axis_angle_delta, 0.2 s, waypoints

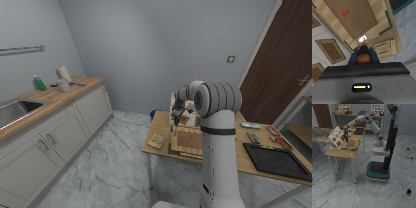R 616 113 985, 1 1 -100, -87 50 -1, 33. Base. Camera 10 166 1531, 82 15 -55, 18 -98 0

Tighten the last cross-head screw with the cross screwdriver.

position: 0.0 0.0 -0.4; rotation: 0.00 0.00 -1.00 14.1; gripper: 0.1
base: 0.0 0.0 0.0
